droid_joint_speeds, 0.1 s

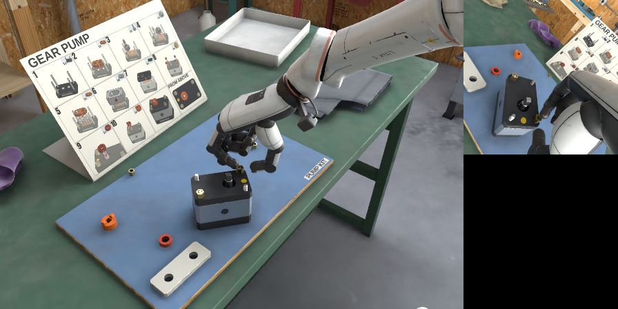R joints 31 11 116 37 45 -98, 569 -171 99, 0 0 -100, 94 34 0, 9, tips 24 45 154, 25 89 156, 9 62 106, -14 57 94, -30 55 84. Torso joints 505. Base. Camera 199 396 708, 44 -62 -64, -82 -58 0

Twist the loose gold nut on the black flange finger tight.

[-0.06, -0.07, 0.11, 0.05, -0.07, 0.03, 0.94, 0.000, 0.000, 0.000, 0.000, 0.000, 0.000, 0.000, 0.000, 0.000, 0.000, 0.000, 0.000, 0.000, 0.000, 0.000, 0.000, 0.000, 0.000, 0.00]
